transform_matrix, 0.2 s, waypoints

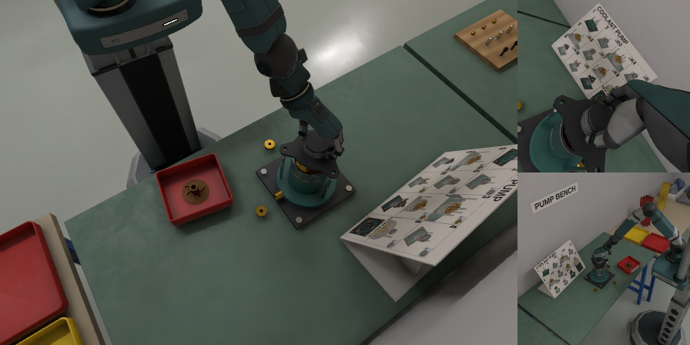R 562 269 205, 0 0 -100, 89 45 0, 48, tips 16 14 125, 24 78 126, 6 77 125. Base. Camera 841 -34 837, -39 22 -89, 48 88 0
matrix: -0.449 0.894 -0.002 0.562 0.894 0.449 -0.001 0.269 0.000 -0.002 -1.000 0.205; gripper: 0.048; thumb: 0.016 0.014 0.125; index: 0.024 0.078 0.126; middle: 0.006 0.077 0.125
base: 0.000 0.000 0.000

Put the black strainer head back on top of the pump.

matrix: -0.480 0.877 0.015 0.562 0.877 0.480 -0.021 0.268 -0.026 0.003 -1.000 0.201; gripper: 0.033; thumb: 0.019 0.047 0.116; index: 0.022 0.061 0.123; middle: 0.006 0.062 0.121
